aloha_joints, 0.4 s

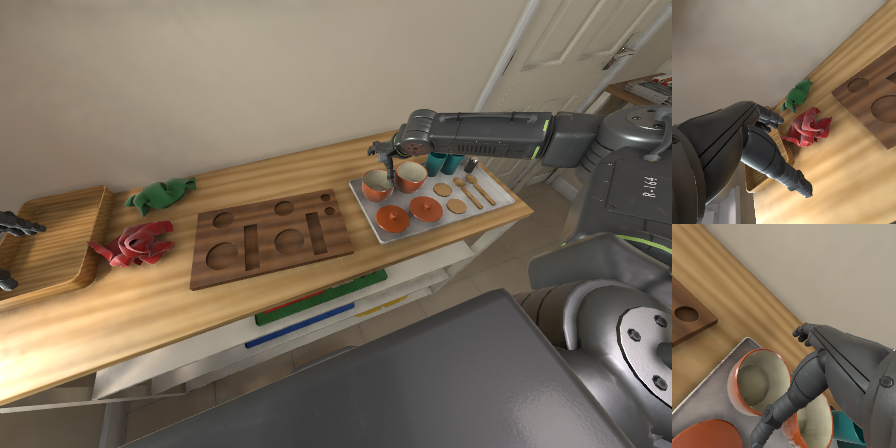R joints 100 67 -115 106 59 -47 54, 549 -319 968, 0 0 -100, 100 0 0, 81, tips 13 -29 91, 18 108 91, 3 109 92, -11 109 90, -25 104 71. L joints -1 80 21 126 74 -81 33, 432 370 1110, 0 0 -100, -100 0 0, 81, tips 13 10 103, 18 -89 104, 3 -90 105, -11 -90 102, -24 -88 86. Torso joints 757. Base. Head -20 55. Camera 120 -24 1416, 54 -20 -82, -34 -94 0
[-0.013, 1.403, 0.371, 2.206, 1.287, -1.416, 0.575, 1.00, 0.013, 0.010, 0.103, 0.018, -0.089, 0.104, 0.003, -0.090, 0.105, -0.011, -0.090, 0.102, -0.024, -0.088, 0.086, 1.738, 1.171, -2.007, 1.852, 1.025, -0.823, 0.942, 1.00, 0.013, -0.029, 0.091, 0.018, 0.108, 0.091, 0.003, 0.109, 0.092, -0.011, 0.109, 0.090, -0.025, 0.104, 0.071, 0.757, 0.000, 0.000, 0.000, -0.350, 0.961]

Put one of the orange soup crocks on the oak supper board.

[-0.013, 1.402, 0.372, 2.206, 1.287, -1.417, 0.574, 1.00, 0.013, 0.010, 0.103, 0.018, -0.089, 0.104, 0.003, -0.090, 0.105, -0.011, -0.090, 0.102, -0.024, -0.088, 0.086, 1.609, 1.128, -2.017, 1.787, 0.899, -0.725, 1.034, 1.00, 0.013, -0.026, 0.093, 0.018, 0.105, 0.094, 0.003, 0.105, 0.094, -0.011, 0.106, 0.092, -0.024, 0.101, 0.074, 0.757, 0.000, 0.000, 0.000, -0.347, 0.961]
